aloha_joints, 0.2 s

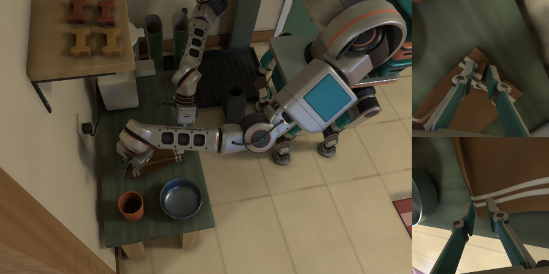R joints 108 -15 -84 53 -137 61 -131, 692 258 43, 17 48 -86, 9 -88 -47, 22. L joints 100 19 -33 51 73 -99 85, 867 306 38, 17 -13 -98, 67 -71 21, 22. Torso joints 16. Camera 792 825 1080, -17 -49 -86, -98 21 7
[1.743, 0.331, -0.584, 0.897, 1.271, -1.728, 1.490, 0.15, 1.885, -0.260, -1.471, 0.923, -2.390, 1.072, -2.292, 0.15, 0.016]

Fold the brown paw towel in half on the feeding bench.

[1.744, 0.331, -0.583, 0.894, 1.275, -1.732, 1.490, 0.15, 1.886, -0.258, -1.471, 0.925, -2.388, 1.071, -2.293, 0.15, 0.016]
